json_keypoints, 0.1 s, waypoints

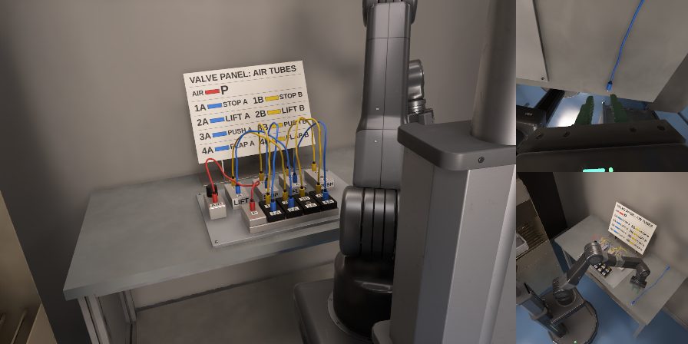R 498 -321 127, -24 -9 -97, 41 -91 -1, 30. Base. Camera -451 244 523, 92 -9 -38, -13 -99 -7
{"arm": {"points": [526.2, -309.9, 242.9, 487.6, -298.0, 127.2, 508.0, -343.8, 126.5]}, "base": [0.0, 0.0, 0.000]}

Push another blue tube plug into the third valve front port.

{"arm": {"points": [558.0, -332.3, 193.5, 478.4, -325.9, 100.4, 490.5, -374.6, 100.3]}, "base": [0.5, 0.7, 0.000]}
